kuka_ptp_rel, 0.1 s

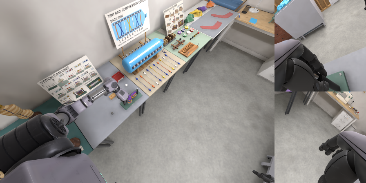R joints -8 58 125 41 -69 32, 455 -425 329, 0 0 -100, 100 0 0, 96, tips 15 -12 123, 26 105 124, 5 106 125, -16 106 122, -40 102 103. L joints -6 36 96 71 -79 -76, 360 366 100, 0 0 -100, -24 97 0, 7, tips 15 -33 124, 21 -57 125, 5 -55 125, -12 -43 56, -28 -40 51. Torso joints 802. Base. Head 45 62. Camera 205 45 916, 33 33 -88, 71 -71 0

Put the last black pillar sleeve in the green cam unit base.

L: PTP_REL {A1 0.01, A2 -0.09, A3 -0.19, A4 -0.05, A5 0.04, A6 -0.18}
L: GRIP(0.0)
